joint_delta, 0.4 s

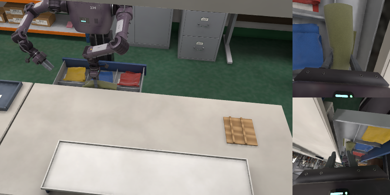R joints -45 53 31 118 -70 15 -8, 305 -269 882, 20 73 -66, -95 -2 -31, 35. L joints 74 5 -126 108 -67 -37 106, 280 36 742, 21 8 -97, 98 0 21, 50. Torso joints 749. Base. Camera 1709 487 2130, -69 -4 -72, -9 100 3

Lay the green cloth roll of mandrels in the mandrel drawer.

R499499503502498501501500 L512518492479543503447491 T499 B500500500
